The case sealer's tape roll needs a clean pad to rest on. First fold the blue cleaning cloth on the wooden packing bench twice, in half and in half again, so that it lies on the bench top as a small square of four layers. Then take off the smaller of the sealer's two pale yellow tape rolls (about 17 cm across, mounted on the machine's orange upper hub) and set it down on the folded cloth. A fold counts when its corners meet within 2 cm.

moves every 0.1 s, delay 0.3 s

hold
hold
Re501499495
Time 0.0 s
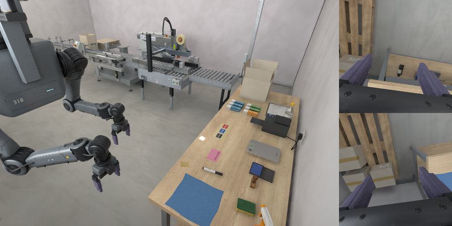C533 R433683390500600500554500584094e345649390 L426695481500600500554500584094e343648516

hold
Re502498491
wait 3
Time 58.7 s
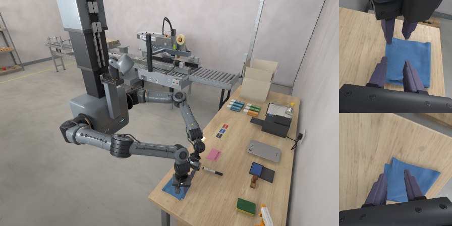C533 R518740418499600504400499502037e448648414 L527736434461571441416499554034e519652539

R501515498 L492506500
R501513499 L494504500
R501510499 L497501499
R500506500
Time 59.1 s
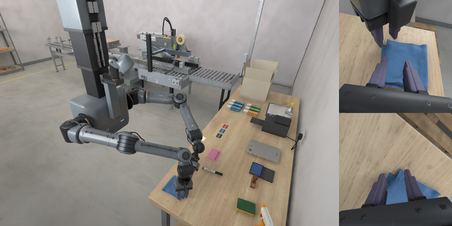C533 R520746414495600497402495479037e451653423 L524737435458564436416500555034e520656543

R500504500
hold
R499504501499500500496
hold
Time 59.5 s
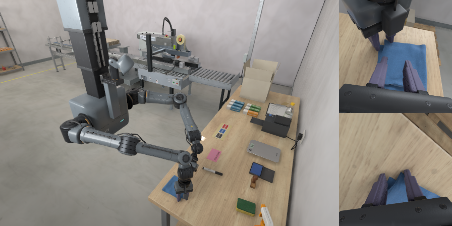C533 R520750414496600497402495479037e452657425 L522738435458564436416500554034e520657543

R499504501500500500500
hold
hold
hold
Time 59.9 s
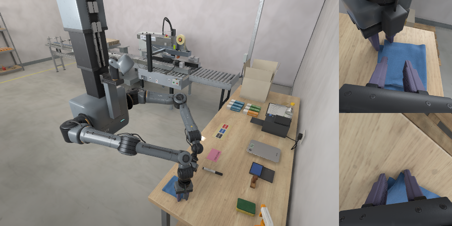C533 R521750413496600497402495479037e452657425 L522738435458564436416500554034e520657543

R498504501500500500496
hold
R499504501500500500496
L499501501
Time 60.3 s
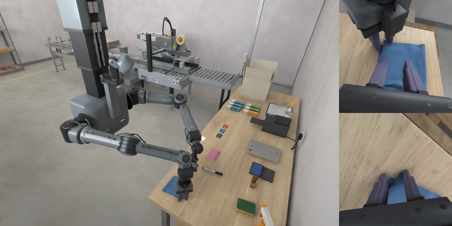C533 R521750413496600497402495479033e452657425 L523738435458564436416500554034e520657543

R499504501499500500496
hold
R499504501500500500497
hold
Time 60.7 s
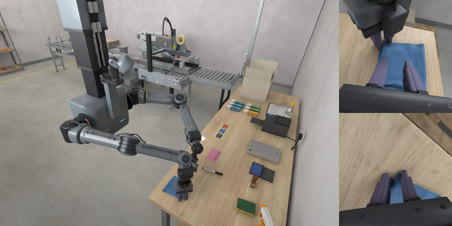C533 R521750413496600497402495479025e452657424 L522738435458564436416500554034e520657543

hold
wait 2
L497501497500500500490
R500504501500500500503 L494503493500500500481
L492505490
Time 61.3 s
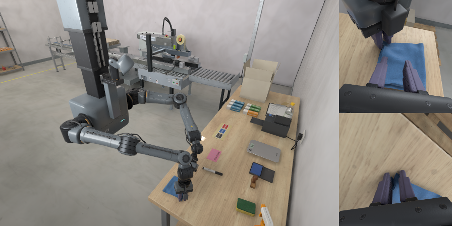C533 R520750413496600497402495479019e452657425 L522738435458564436416500554034e520657543

R499505501 L491505488500500500474
L491505487
R499505501500501500497 L491505487500499499495
L490506488
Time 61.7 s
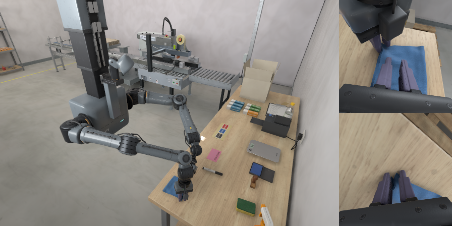C533 R521750413496600497402495479022e452657425 L520740431458564436416500554012e519658541

L491507489
L494508493
L497509497
L500509500
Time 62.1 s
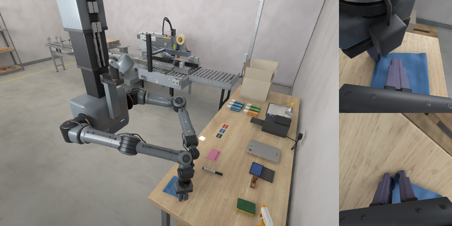C533 R521750413495600497402495479019e452657425 L516742426459564436416500554000e518660536

L501508501
L505505504
L509502507
L511501509
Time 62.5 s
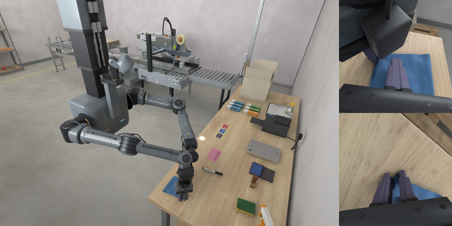C533 R521750413495600497402495479020e452657425 L515745424459564435416500554000e517663533

L510501509
L510500509
L511500509
L510501509
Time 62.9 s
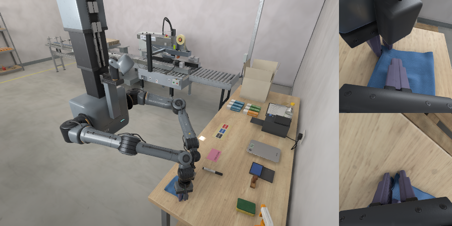C533 R521750413495600497402495479019e452657425 L519747426459564435416500554000e518664534

L508501509
L508500510
L509500511
L508501511
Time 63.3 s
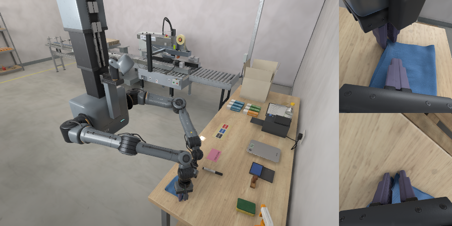C533 R521750413495600497402495479019e452657425 L523747430459564435416500554000e518663536

L508501511
L508500511
L508500511
L507501510
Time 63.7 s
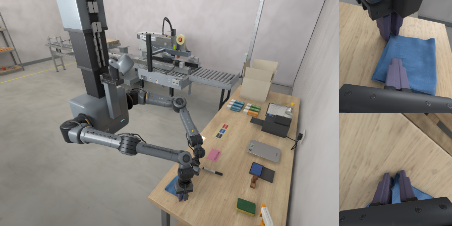C533 R521750413495600497402495479019e452657425 L527747435459564435416500554000e519663539

L507501509
L507501509
L506500510
L503493509
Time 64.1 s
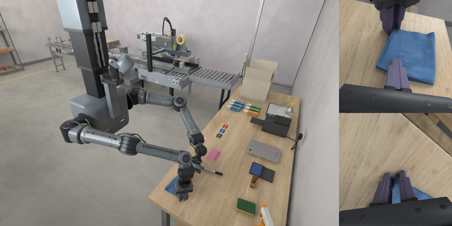C533 R521750413495600497402495479019e452657425 L531747439459564435416500554000e519662542

L500486508
L499483507
L498485506
L498491503
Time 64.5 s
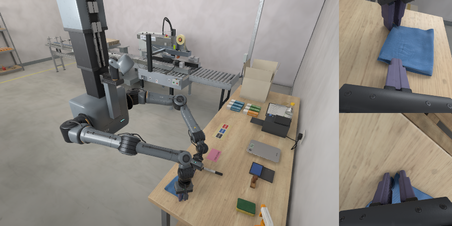C533 R521750413495600497402495479019e452657425 L533745443459564435416500554000e520661545

hold
hold
R499501501
R499496501500500499509
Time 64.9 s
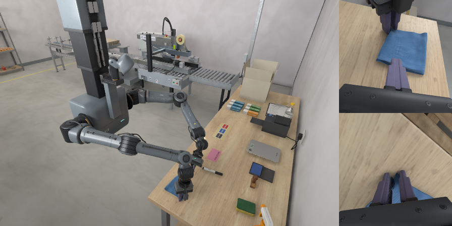C533 R521750413495600497402495479019e452657425 L532739445459564435416500554000e520657549

R499490501500501499500
R499485501500503499522
R498487504500507499500
R496491506501511498535
R495492507501514498500
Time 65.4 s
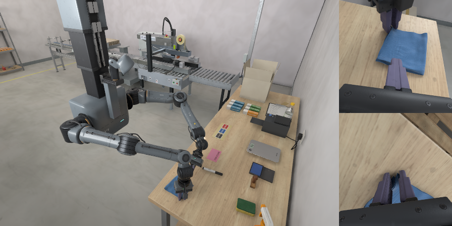C533 R520747414496600497402495480019e451655423 L532740445459564435416500554000e520657549

R495493506501514498500
R496494506501511498500
R497496505501508498500
R499498503
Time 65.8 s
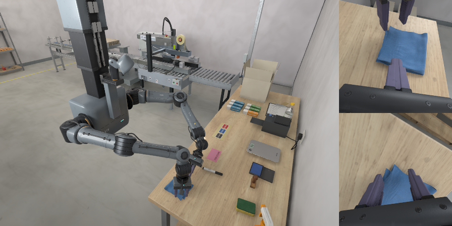C533 R519743416498600498400498495054e449650417 L532740445459564435416500554000e520657549

R500500500500501500500
hold
R500500500
R500500500500499500500 L500500499
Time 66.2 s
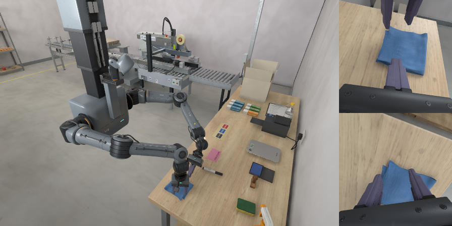C533 R517741418501600500400501508054e446649412 L532740445459564435416500554000e520657549

R501501497500492500500 L500500493502500499500
R502503493500484501500 L499501487504500498500
R503503489499477501500 L499501481505500497500
R504504489499473501500e504496508 L499501478506500496500
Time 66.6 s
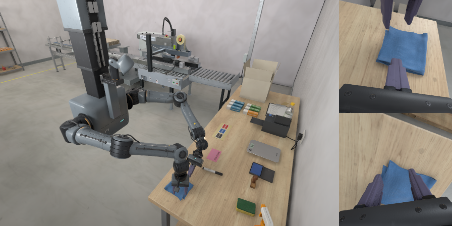C533 R517741418501600499400501507054e447649412 L532740445459564435416500554000e520657549

R504504488499471501500e504499508 L499501477506500496500
R504504487499471501500e504505507 L499502477506500496500
R504505489499472500500e502509504 L499502478506500496500
R504507490499475500500e503513504 L498503479505500496500
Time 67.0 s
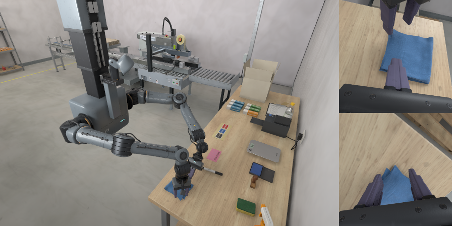C533 R519742415500600499402500480054e448648415 L532740438461570440416500554000e519655539

R502511493499484501500e504514507 L498509484503500497500
R500514498e503513506 L498514490
R500512500500498500500e501509503 L498513495
R500509500 L499511496500500500500
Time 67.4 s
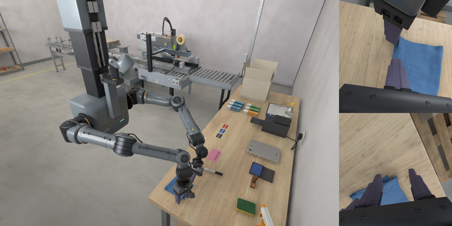C533 R521744409500600497422498437054e449652418 L531741427466578447416500554000e515654526

R501506500 L500509498
R500504500 L500506499
hold
L499503501
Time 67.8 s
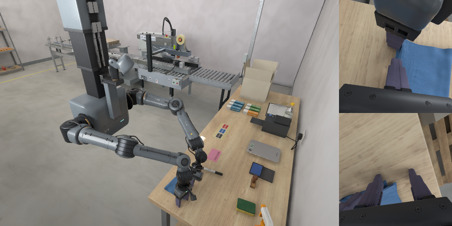C533 R521749408499600497426497432054e450656420 L531746424466579448416500554000e513658521

hold
R499503501499501500500
hold
hold
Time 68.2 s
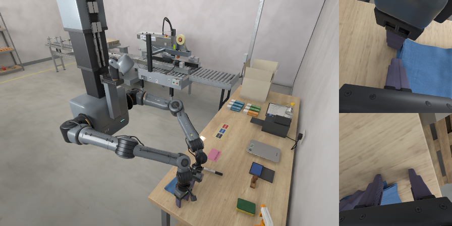C533 R521750408500600497426498432054e450656420 L531747423466578448416500554000e513659520

L500503502
L500503504
L502503506
L503503508
L504503509
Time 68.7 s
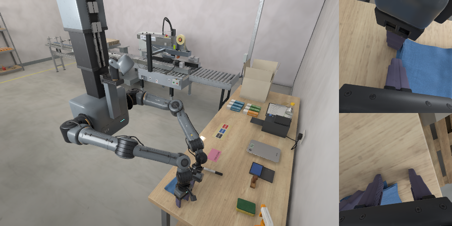C533 R521750408500600497426498433054e450656419 L531747423466578448416500554000e513659520

L504503510
L504503510
L504503510
L504503509
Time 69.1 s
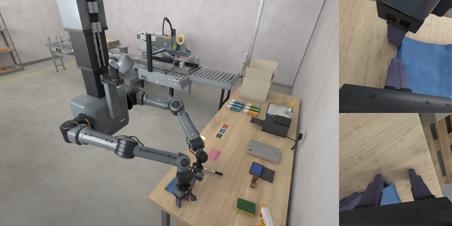C533 R521750408500600497426498433054e450656419 L532747425466578448416500554000e514658522

L503503508
hold
hold
hold
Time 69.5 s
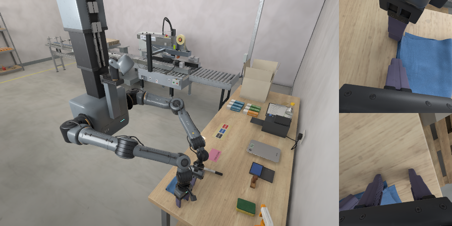C533 R521750408500600497426498433054e450656419 L534747429466578447416500554000e515658524

L500498503
L500492503
R499502500 L500487503500499500500
R499501500 L498484503500498500500
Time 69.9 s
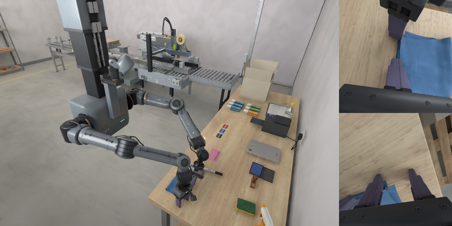C533 R521750408500600497426498433054e450656419 L534747429466578448416500554000e515658525

R500496500 L495487507498495501500
R500491500 L494490510496491502500
R501488501500501500500 L494494513495490503500
R500488501500505500500 L494494512495491503500
